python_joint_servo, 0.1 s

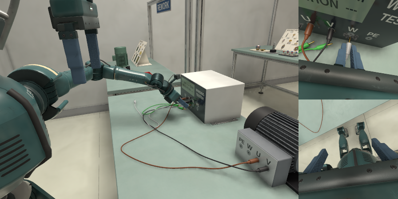R joints 148 13 -96 90 -33 98 -103, 288 5 392, 0 0 -100, 0 -100 0, 110. L joints 89 74 -103 81 -112 36 34, 591 534 60, 68 15 -71, 21 -98 -1, 12. Torso joints 358. Base. Camera 403 -368 469, 0 93 -38, 100 -3 -6
right.servo_j([2.587, 0.230, -1.682, 1.567, -0.582, 1.709, -1.791])
right.gripper.move(0.110)
left.servo_j([1.556, 1.284, -1.793, 1.420, -1.960, 0.633, 0.595])
left.gripper.move(0.012)
torso.move(0.358)
base.move(0.000, 0.000, 0.000)

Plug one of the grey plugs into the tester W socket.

left.servo_j([1.555, 1.280, -1.792, 1.415, -1.960, 0.633, 0.596])
left.gripper.move(0.000)
